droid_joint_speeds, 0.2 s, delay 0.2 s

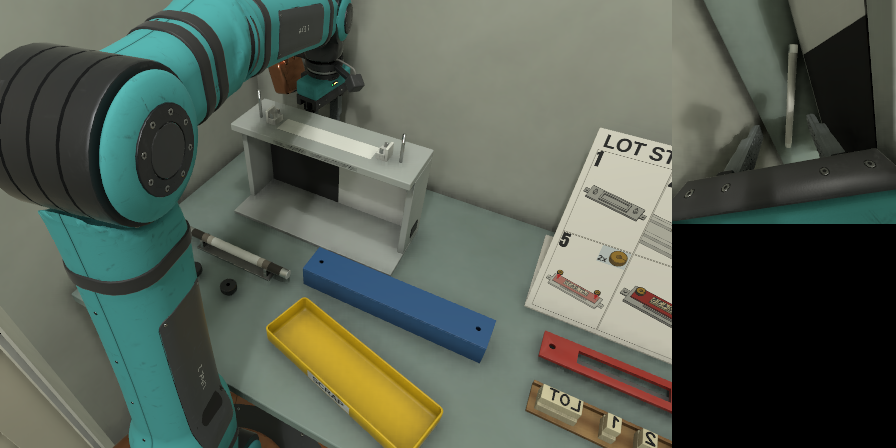R joints -3 -1 105 0 75 -71, 643 31 115, 0 0 -100, -96 27 0, 62. Camera -112 -262 627, 68 24 -69, 34 -94 2

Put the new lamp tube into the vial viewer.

[0.01, 0.00, 0.04, 0.00, -0.04, -0.01, 0.44]
